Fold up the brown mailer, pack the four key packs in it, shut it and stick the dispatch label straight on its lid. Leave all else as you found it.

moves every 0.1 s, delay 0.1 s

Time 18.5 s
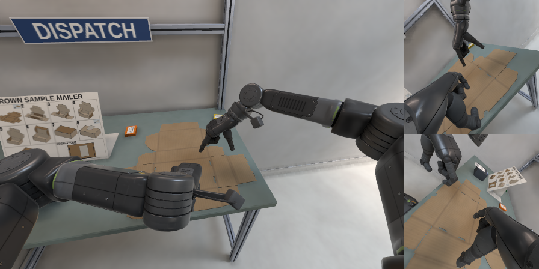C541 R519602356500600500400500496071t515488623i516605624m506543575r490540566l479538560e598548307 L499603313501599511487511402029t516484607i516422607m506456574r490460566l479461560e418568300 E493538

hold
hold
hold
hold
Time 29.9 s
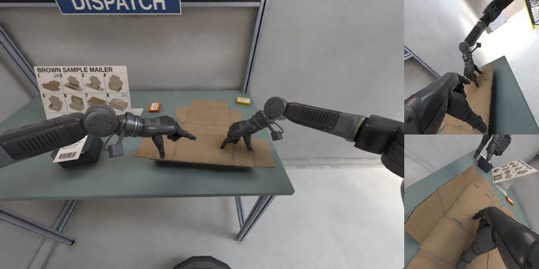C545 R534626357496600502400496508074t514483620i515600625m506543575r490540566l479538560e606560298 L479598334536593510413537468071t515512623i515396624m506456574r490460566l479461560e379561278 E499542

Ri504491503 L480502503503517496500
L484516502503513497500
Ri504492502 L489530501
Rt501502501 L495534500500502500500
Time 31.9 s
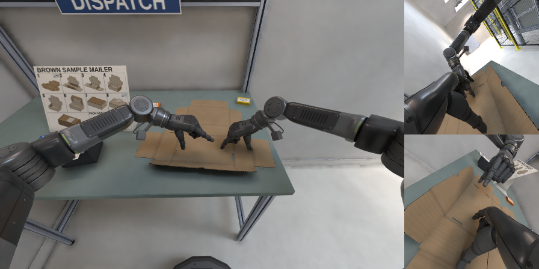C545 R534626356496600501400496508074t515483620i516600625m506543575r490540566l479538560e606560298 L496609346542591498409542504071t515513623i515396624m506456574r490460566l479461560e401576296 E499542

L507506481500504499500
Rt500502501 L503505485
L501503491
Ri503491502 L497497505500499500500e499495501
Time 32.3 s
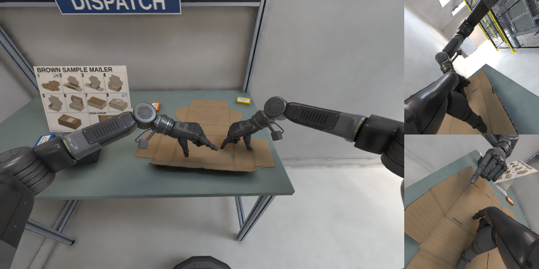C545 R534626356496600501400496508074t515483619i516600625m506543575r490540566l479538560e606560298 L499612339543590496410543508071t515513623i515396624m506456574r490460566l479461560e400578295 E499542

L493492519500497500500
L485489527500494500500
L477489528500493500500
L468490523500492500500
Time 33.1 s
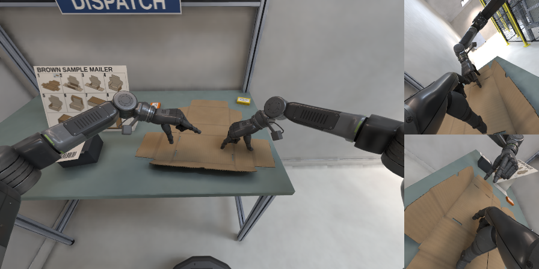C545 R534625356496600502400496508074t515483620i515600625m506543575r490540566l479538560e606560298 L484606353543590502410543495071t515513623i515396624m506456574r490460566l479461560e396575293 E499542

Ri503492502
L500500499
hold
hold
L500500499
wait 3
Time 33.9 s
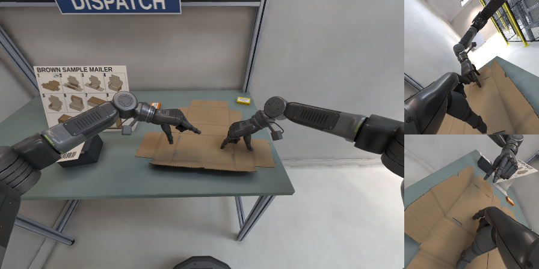C545 R534626356496600501400496507074t515483620i515600625m506543575r490540566l479538560e606560298 L484606353543590502410543495071t515513623i515396624m506456574r490460566l479461560e395575292 E499542

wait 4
Ri502491502 L494491501500497502500t500493502i500503501e495488499
L488484503499495505500t500487502i500509501
L480480510499492507500t500486501i500512501
L476486518498491509500i500509499
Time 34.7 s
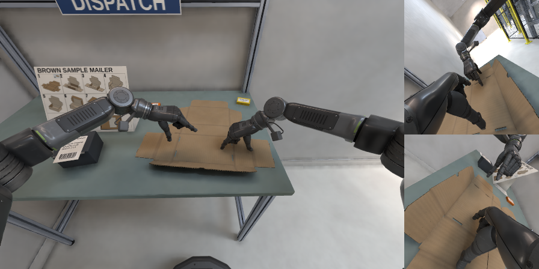C545 R534626356496600501400496507074t514483620i515600625m506543575r490540566l479538560e606560298 L480603354538592503408538490059t515504625i515404627m506456574r490460566l479461560e394571292 E499542

L474494529498490510500
L475504537498490510500t500499497i500506490
Ri503491502 L476510540498489510500t500494492i500511482
L477512540498489510500t500489484i500509485e520491516
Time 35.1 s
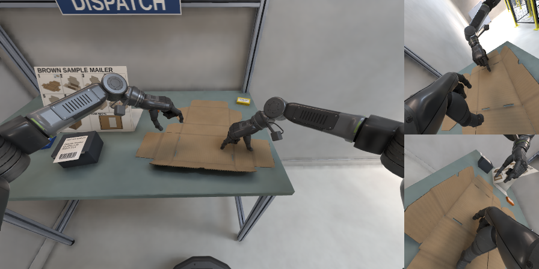C545 R534626356496600501400496507074t514483620i515600625m506543575r490540566l479538560e606560298 L469602367525597505406525475044t516495623i516416620m506456574r490460566l479461560e395565294 E499542

L478515540498490510500t500490485i500503493e525491518
L482519539499491510500t500497492i500501498
L489526535t499500500i500501499
Ri504492502 L495531530500498503500t500498501i501504499m500500499r500500499l500500498
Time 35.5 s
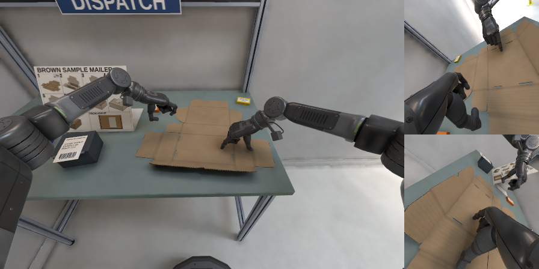C545 R534626356496600501400496507074t514483620i515600625m506543575r490540566l479538560e606560298 L459611386510599504408511461031t516485609i516423608m506456574r490460566l479461560e409563304 E499542

L499532524t500499498i500499500m500501500r500500501l500500499
L502527518501500500500i500499500r500500501
L504526509m500500501l500500501
L506526502
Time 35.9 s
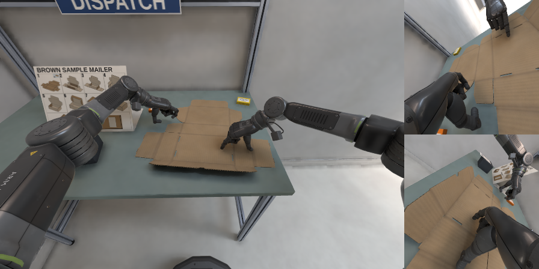C545 R534626356496600501400496507074t515483620i516600625m506543575r490540566l479538560e606560298 L459622393510599504409511461029t516484607i516423608m506457574r490460566l478461559e424567308 E499542

Ri503491502 L506520499
L506513499r500500499
L507507499
L509503498
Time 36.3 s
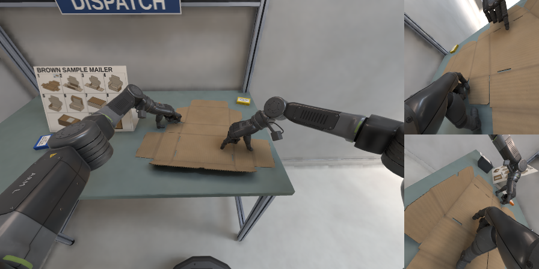C545 R534626356496600502400496508074t515483620i515600625m506543575r490540566l479538560e606560298 L461629393510599504409511461029t515484607i516423608m506456575r490460566l478461560e432571310 E499542

L510503498t501500500
L509503498
L507502498
L506502499
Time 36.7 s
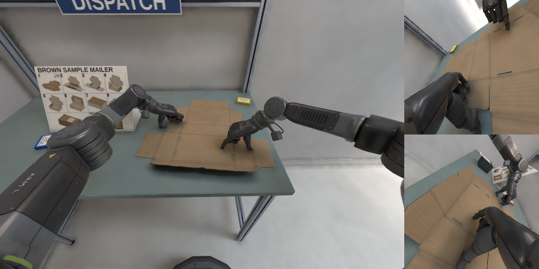C545 R534626357496600502400496508074t514483620i515599625m506543575r490540566l479538560e606560299 L464629393509600505409510461031t514485607i516423608m506456575r490460566l478461560e432571310 E499542

Lt504499500
Ri503492502 L506501499t504498500
hold
hold
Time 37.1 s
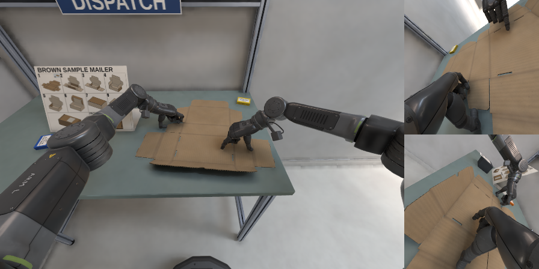C545 R534626356496600501400496508074t514483620i515599625m506543575r490540566l479538560e606560298 L464629393509600504409510461031t514485607i516423608m506456575r490460566l478461560e432571310 E499542

Lt504497499
hold
Lt505497499
Rt500502501 Lt505497499
hold
L506498498
L506495498t505497499
L506490498t506497498
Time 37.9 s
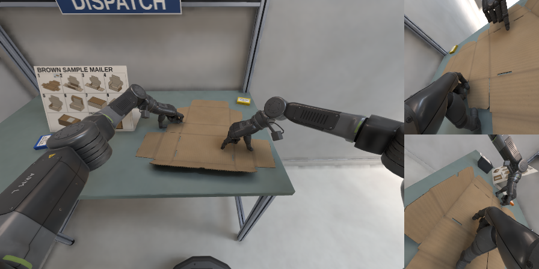C545 R534626356496600501400496507074t515482620i516599625m506543575r490540566l479538560e606560298 L464629393509600504408510461030t515484607i516423608m506456575r490460566l478461560e431571309 E499542

L507486498
L509483498
L512482498
L515482497e496489501
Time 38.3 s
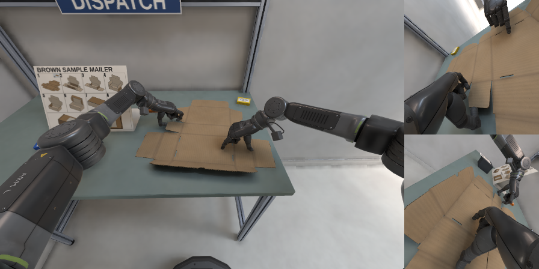C545 R534626356496600501400496507074t515482620i516599625m506543575r490540566l479538560e607560298 L464624393509599505409510461028t516483607i516423608m506456575r490460566l478461560e428570309 E499542

L514483497t505499499e496490501
Rt499502501i502492502 L504487498
L493494500
Ri502492502 L483512502t500501500
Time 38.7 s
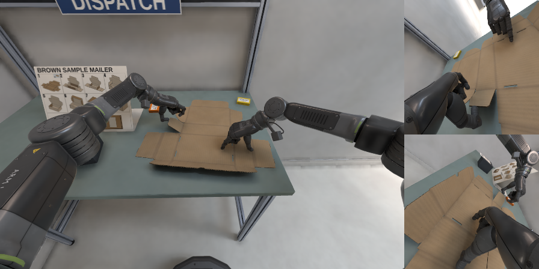C545 R534626356496600501400496507074t515483620i516599625m506543575r490540566l479538560e606560298 L467617393509599504408510461027t519482606i516423608m506456575r490460566l478461560e426566309 E499542

L480528503t496502501
L490531502t496502501
L502522500
L511511498
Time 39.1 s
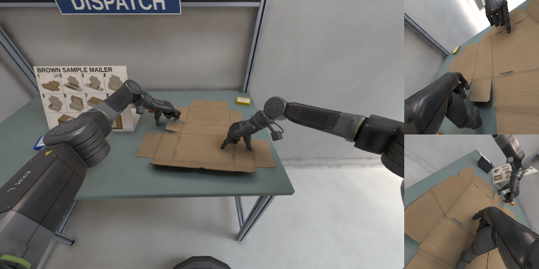C545 R534626356496600501400496507073t515483620i515599625m506543575r490540566l479538560e606560298 L461626394510599504409511461029t517483607i516423608m506456575r490460566l478461560e433569310 E499542

L513503498
L512499498
L512498498i500499500
L510493499
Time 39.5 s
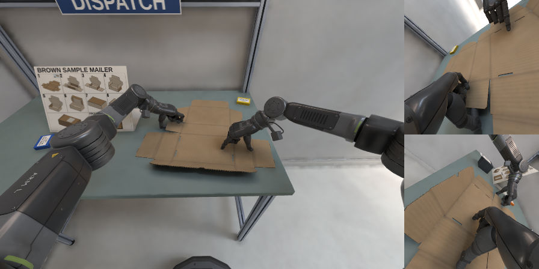C545 R534626356496600501400496507073t515483620i515599626m506543575r490540566l479538560e606560298 L465629393510599504409511461029t516484607i516423607m506456575r490460566l478461560e433571310 E499542

L506486500
L507480499
L511479498
L517479498
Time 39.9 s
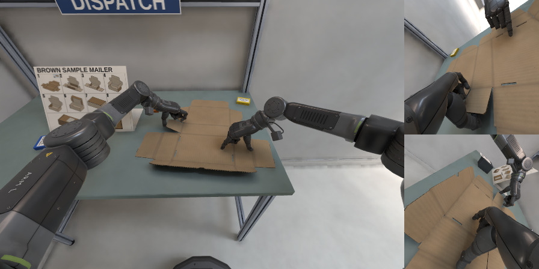C545 R534626356496600501400496507074t515483620i515599625m506543575r490540566l479538560e606560298 L469624393510599504409510461030t516484607i516422607m506456575r490460566l478461560e430570309 E499542

L521480498t499500499e501487502
L526484497
L528490497
L529498496
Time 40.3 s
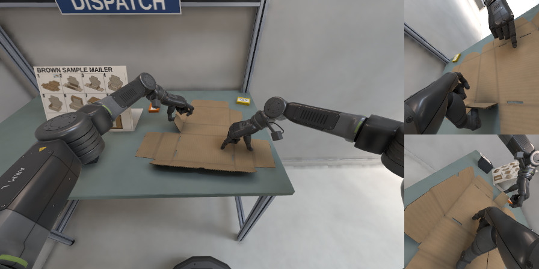C545 R534626356496600501400496507074t515483620i515599625m506543575r490540566l479538560e606560298 L478616393510599504409511461030t516484607i516422607m506456575r490460566l478461560e429565310 E499542

L529503497
L527510497
L525515497
L520520497
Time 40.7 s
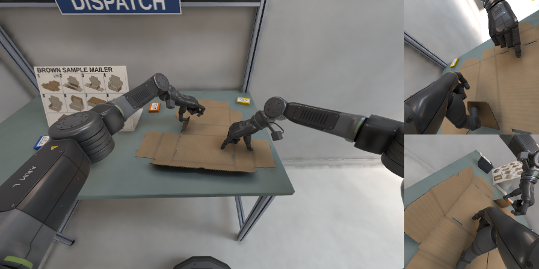C545 R534626356496600501400496507074t515483620i515599625m506543575r490540566l479538560e606560298 L490618392510599504408510461029t515484607i516422607m506456575r490460566l478461560e436566311 E499542

L516523498t501501500
L510520499
L504511499
L494493500
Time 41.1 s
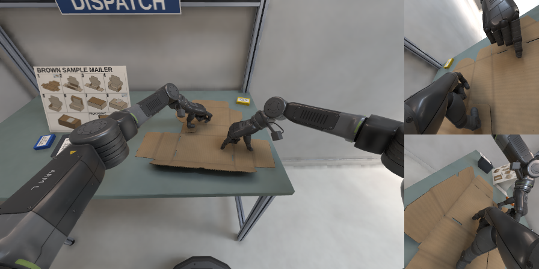C545 R534626356496600501400496507074t515483620i515599625m506543575r490540566l479538560e606560298 L497626391510599504409511461030t516484607i516422607m506456575r490460566l478461560e443570311 E499542

L486479500
L477472503e477483501
L472476502
L468485502
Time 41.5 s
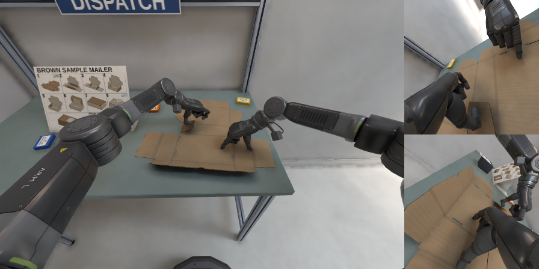C545 R533626356496600501400496507074t514483620i515599625m506543575r490540566l479538560e606560298 L492620391510599504409510461030t516484607i516422607m506456575r490460566l478461560e437567311 E499542

L470492502
L480496502
hold
hold
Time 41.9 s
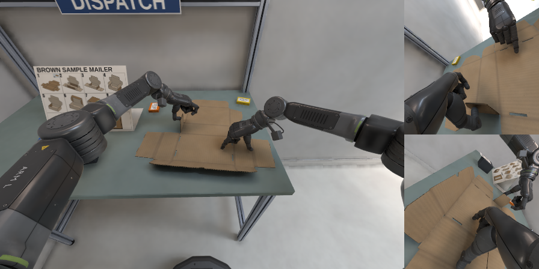C545 R534625356496600501400496507073t514483620i515599625m506543575r490540566l479538560e606560298 L481615392510599504409511461030t516484607i516422607m506456575r490460566l478461560e431565310 E499542

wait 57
Rt500502501
hold
hold
hold
hold
hold
Rt500502500
hold
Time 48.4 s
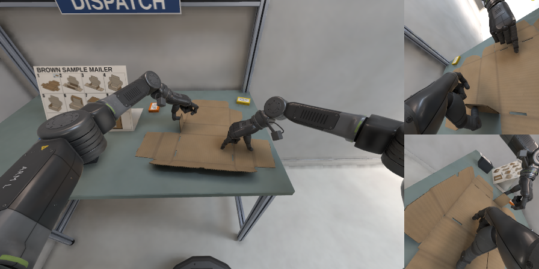C545 R534625356496600501400496507073t515483620i515599625m506543575r490540566l479538560e606560298 L481615392510599504409511461030t516484607i516422607m506456575r490460566l478461560e430565310 E499542

hold
hold
Rt500501501i502492502
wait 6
Ri502493501
hold
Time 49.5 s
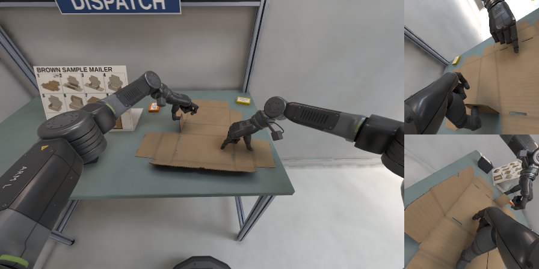C545 R534626356496600501400496507073t515483620i515599626m506543575r490540566l479538560e606560298 L481615392510599504409511461030t516484607i516422607m506456575r490460566l478461560e430565310 E499542

L499496500500499500500
L497487500500497500500
Ri502492502 L495477499500493500500
L495469494500490500500
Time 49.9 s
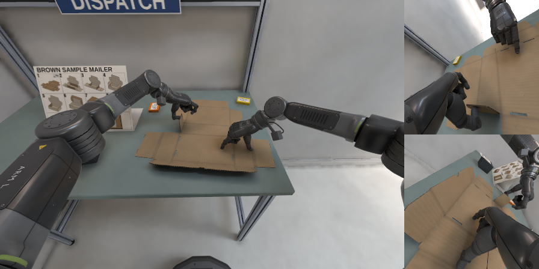C545 R534626356496600501400496507073t515483620i515600625m506543575r490540566l479538560e606560298 L481613392510599504409510459030t516484607i516422607m506456575r490460566l478461560e429563310 E499542

L498469486500488500500
L507482474500487500500e463477488
L515496464500487500500e467477487
Ri502492502 L519504456500487500500e474476488
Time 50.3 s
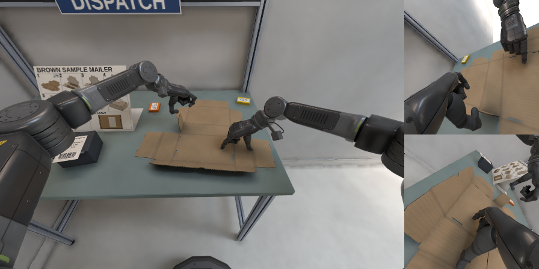C545 R534625356496600501400496507073t515483620i515600625m506543575r490540566l479538560e606560298 L481602387508599506417510445030t516484607i516422607m506456575r490460566l478461560e415555307 E499542

L521505454499487499500e482474489
L522505453499487499500e491473492
L522505452499486499500e497478495
L522505452499486500500
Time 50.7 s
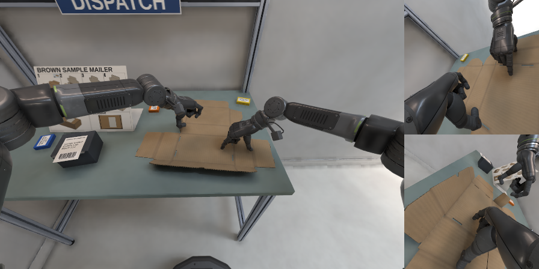C545 R534626356496600501400496507073t514483620i515600625m506543575r490540566l479538560e606560298 L489605369507599508429510430030t516484607i516422607m506456575r490460566l478461560e407544302 E499542

L521506453499486500500
L522504454500486500500
L522505454500486500500
L522505454500486499500e521502510
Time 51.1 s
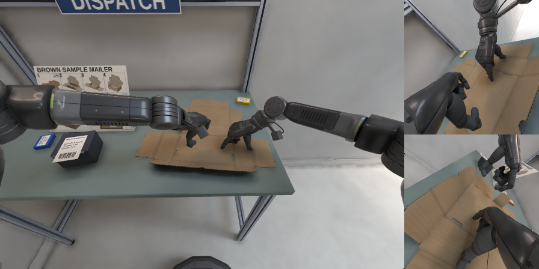C545 R534625356496600501400496507073t514483620i515599625m506543575r490540566l479538560e606560298 L499607348505599509445511417030t516484607i516422607m506456575r490460566l478461560e409541302 E499542

L521507454499486499500
R501512496 L517515463499489500500
R501513496t501501501 L513525473499492501500
R501514497 L507530486500495500500
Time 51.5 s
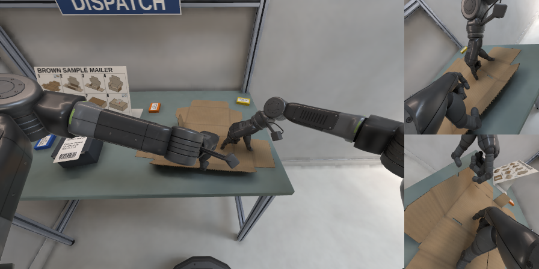C545 R534626356496600502400496507073t514483620i515600625m506543575r490540566l479538560e606560299 L508612329504599510463511408030t516484607i516422607m506456575r490460566l478461560e422546309 E499542

R501515497 L502529497500498500500e511519504
L500523509e505512502
Rt501502500 L501512517e502505501
Ri503492502 L500499518
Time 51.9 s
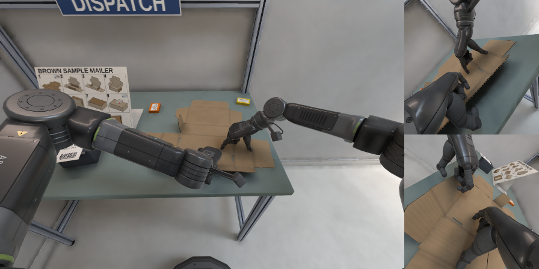C545 R534626357496600502400496507074t515482620i515600625m506543575r490540566l479538560e606561299 L510623329503599510466511407030t516484607i516422607m506456575r490460566l478461560e425552310 E499542

L500488516
R501515496 L501483516
L501484516
Rt500501501 L501487519
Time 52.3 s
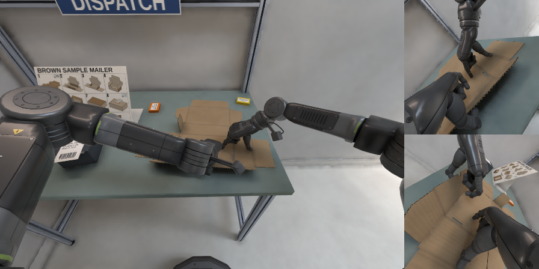C545 R534626357496600502400496507073t515483619i516600625m506543575r490540566l479538560e606561299 L510620335503599510466510407030t516484607i516422607m506456575r490460566l478461560e424550310 E499542

L501489521t500499500
L501493522e502494500
L501496522t499499499e503494500
L501499523
